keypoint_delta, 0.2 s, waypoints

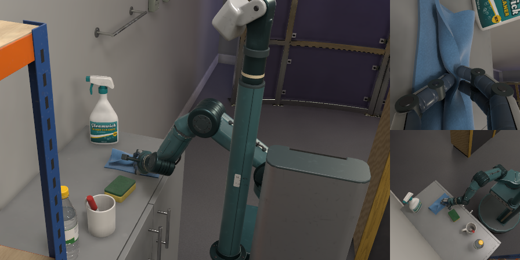R -142 863 1325, -42 49 77, 12 -81 58, 2, tips 0 -8 121, 10 8 123, -10 8 123. Camera 1695, 3 48 88, 100 -7 0

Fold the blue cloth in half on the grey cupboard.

R500500500498513491502487509t500491501i500508500m500508500
